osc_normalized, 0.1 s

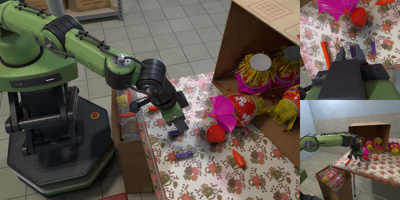R 447 467 53, 0 40 -92, 100 -1 0, 34. Camera 881 268 704, -63 15 -76, 24 97 0

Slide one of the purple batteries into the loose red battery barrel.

[0.000, 0.002, -0.009, 0.005, 0.000, -0.001, 0.27]
